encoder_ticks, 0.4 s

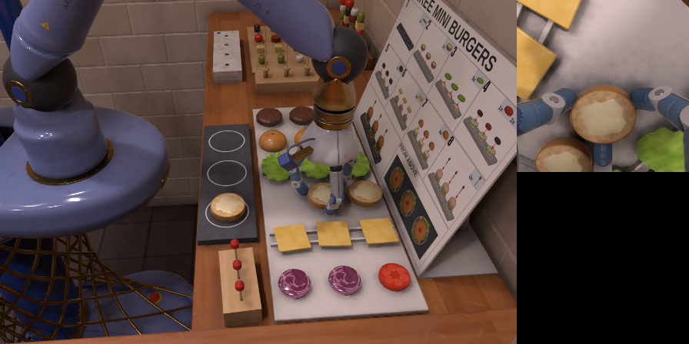R joints 12 33 7 96 -5 51 -108, 543 -63 925, 0 0 -100, -25 97 0, 54, tips 0 -34 147, 30 18 147, -30 18 147. Torso joints 530. Base. Camera 494 -612 1435, -9 76 -65, 99 10 -2
2188,2423,2122,3146,1996,2624,815,54,0,-34,147,30,18,147,-30,18,147,530,0,0,2048

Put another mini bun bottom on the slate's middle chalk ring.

2193,2392,2127,3131,2000,2670,811,39,0,-31,146,26,15,146,-26,15,146,530,0,0,2048
